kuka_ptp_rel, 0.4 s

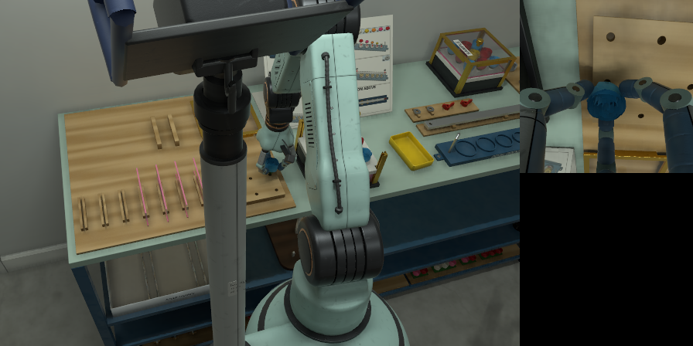R joints 8 29 118 2 25 -72, 405 -59 64, 0 0 -100, 46 89 0, 30, tips 0 -23 146, 20 12 146, -20 11 146. Torso joints 272. Base. Camera -389 317 1030, 60 -26 -75, -32 -94 7

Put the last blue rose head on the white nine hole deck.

PTP_REL {A1 0.01, A2 -0.58, A3 0.00, A4 -0.05, A5 0.58, A6 0.04}
GRIP(15.4)
SET_middle({middle_x 0.9, middle_y 1.2, middle_z 0.2})
